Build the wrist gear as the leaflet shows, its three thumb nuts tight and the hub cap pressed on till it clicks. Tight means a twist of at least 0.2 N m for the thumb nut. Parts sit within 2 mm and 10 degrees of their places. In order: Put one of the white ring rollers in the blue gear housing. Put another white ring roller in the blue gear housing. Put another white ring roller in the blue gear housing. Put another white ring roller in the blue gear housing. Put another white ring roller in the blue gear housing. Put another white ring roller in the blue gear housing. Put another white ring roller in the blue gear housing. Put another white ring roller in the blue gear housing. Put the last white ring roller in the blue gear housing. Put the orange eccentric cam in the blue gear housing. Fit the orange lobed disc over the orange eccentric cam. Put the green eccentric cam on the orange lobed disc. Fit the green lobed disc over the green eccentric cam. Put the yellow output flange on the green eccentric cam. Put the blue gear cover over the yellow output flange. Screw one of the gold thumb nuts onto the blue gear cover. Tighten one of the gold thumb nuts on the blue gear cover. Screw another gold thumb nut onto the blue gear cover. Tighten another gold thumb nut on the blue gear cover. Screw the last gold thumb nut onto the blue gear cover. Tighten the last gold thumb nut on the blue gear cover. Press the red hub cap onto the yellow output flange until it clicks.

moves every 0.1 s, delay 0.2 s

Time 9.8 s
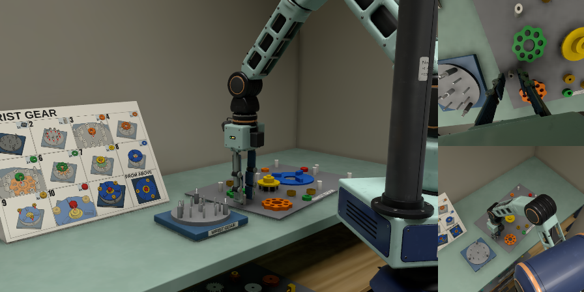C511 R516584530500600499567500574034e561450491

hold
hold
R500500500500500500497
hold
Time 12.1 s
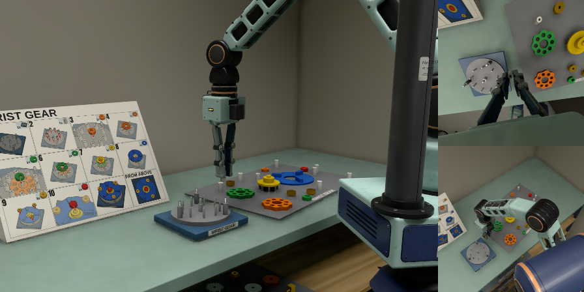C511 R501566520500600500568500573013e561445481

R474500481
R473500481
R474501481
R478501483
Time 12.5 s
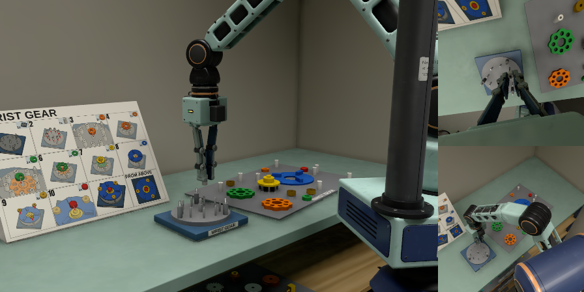C511 R490566512500600500568500573013e555447479

R484502487
R489506492
R494509496
R499511499
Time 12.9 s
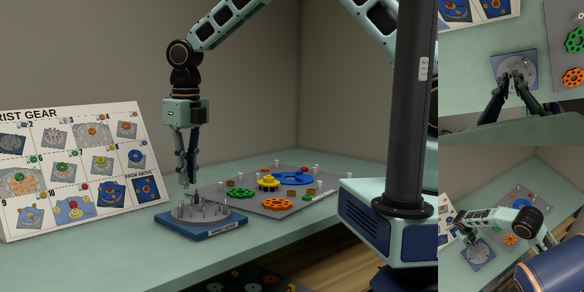C511 R480566504500600500568500573013e549450476

R501510500
R500507500
R500503500
R500501500500500500497
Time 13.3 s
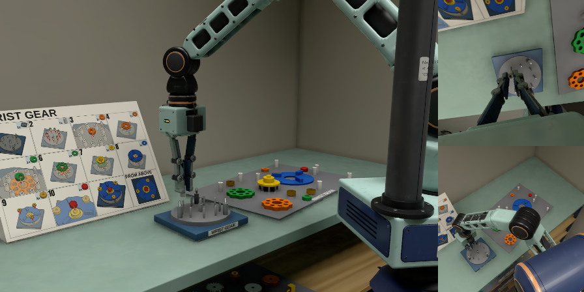C511 R478570503500600500568500574013e547452477

hold
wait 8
R500501502
R500502504
hold
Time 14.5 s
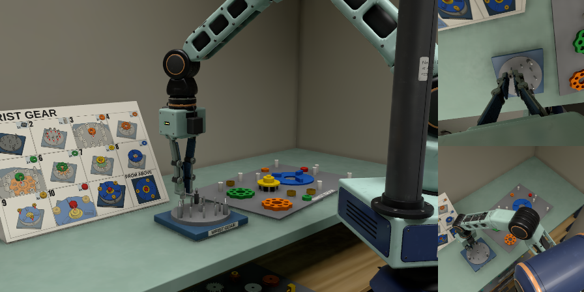C511 R478571503500600500568500573013e546452477

hold
R500500500500500500497
hold
R500500500500500500497
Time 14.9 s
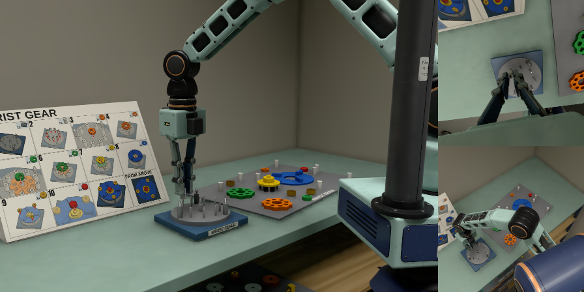C511 R478572504500600500568500573013e546453478

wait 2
R500500500500500500497
R500500500500500500497
R500500500500500500497
R500500500500500500497
R500500500500500500497
R500500501500500500497
R500501501500500500497
R500502500500500500497
R500502500
R500503500
R500505500500500500497
R500506501
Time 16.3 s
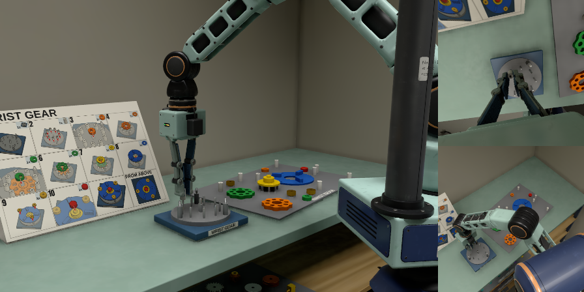C511 R478573504500600499568500573013e546453478

R500506501500500500497
R500506501500500500497
R500507501500500500497
R499508501
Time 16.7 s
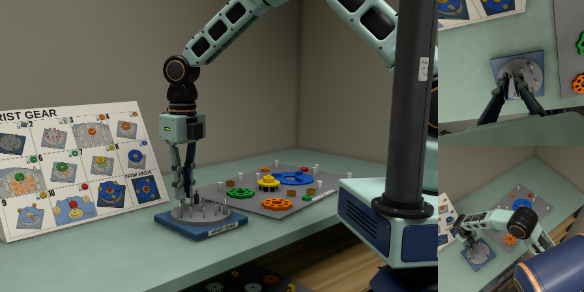C511 R478575504500600499568501574013e545454479

R499508501
R500506501
R500504501
R500503501
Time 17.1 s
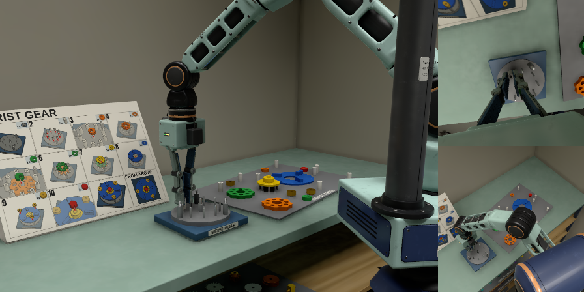C511 R478578504500600499568501574013e544455479

hold
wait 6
R500502501500500500507
hold
hold
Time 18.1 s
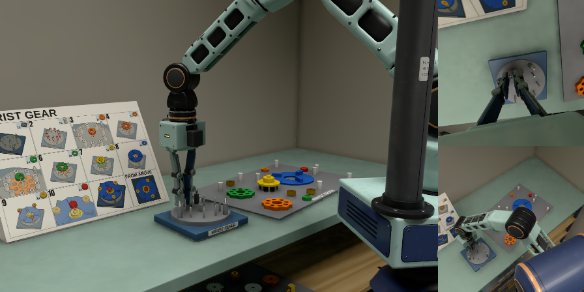C511 R478579504500600499568501574013e543456480

hold
R500498499
R500496499
R500492499
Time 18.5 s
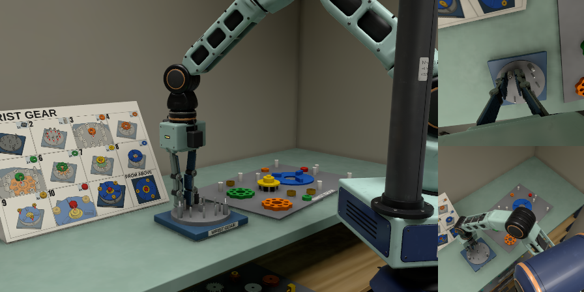C511 R478579505500600499568501573020e543456480

R500487500
R501484500
R501483500
R500484499
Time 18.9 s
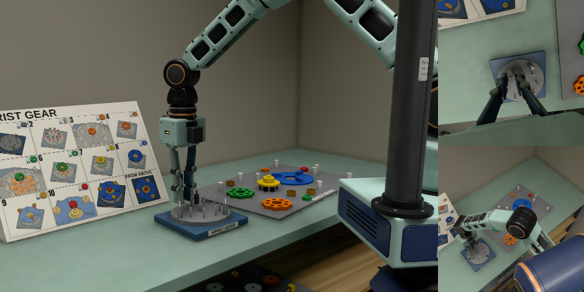C511 R478576505500600499568501574020e545454479

R500488499
R499493500
hold
R500500500
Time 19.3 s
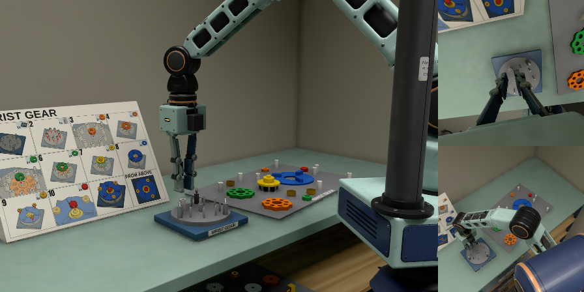C511 R478569504500600499568501574020e547451477

hold
hold
R502499506500500500510
R505499513
R509499523500499500500
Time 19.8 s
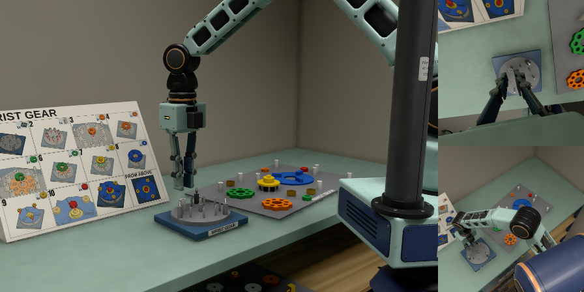C511 R478568504500600499568501574020e547451477

R511499531500498500500
R514500537500498500500
R516501539500498500500
R516500541501497500500
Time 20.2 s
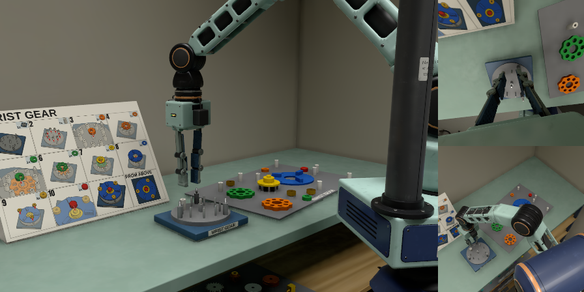C511 R482568514500600499567501575030e549452481

R514500540
R514500541500498500500
R515501540500497500500
R515504539
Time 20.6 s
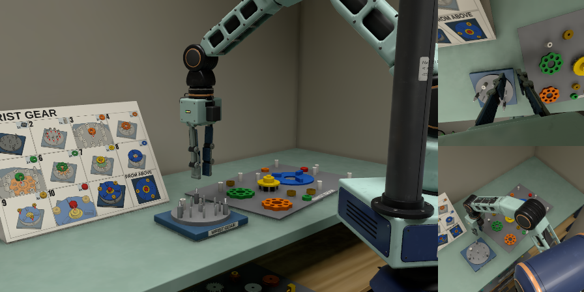C511 R489568531500600500564500577030e552455489

R513507536501498500500
R513510533
R513512530500499500500
R511514524
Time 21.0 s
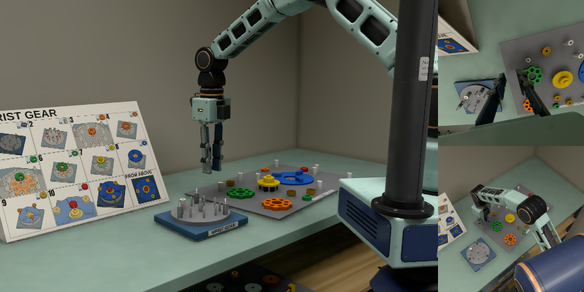C511 R495569548500600499561501579030e555460498

R508516516501499500500
R504517508
R501517503
R500516501
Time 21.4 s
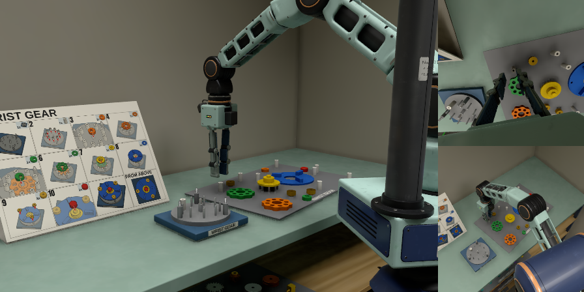C511 R500577559500600499560500580030e555467505

R500514500
R500510500
R500506500
hold
